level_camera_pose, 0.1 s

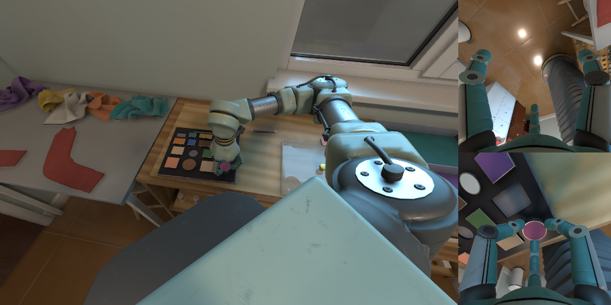R -12 551 336, 0 100 0, 39 0 -92, 38, tips 0 -27 146, 23 13 147, -23 13 147. L -646 256 -23, 1 100 0, 20 0 98, 142, tips 0 82 147, 71 -41 147, -71 -41 147. Base. Head -34 54. Camera 599, 0 81 58, 100 0 0
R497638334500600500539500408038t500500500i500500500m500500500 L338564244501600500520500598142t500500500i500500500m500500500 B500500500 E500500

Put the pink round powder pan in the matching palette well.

R497638334500600500539500408023t500505498i493496497m505497498
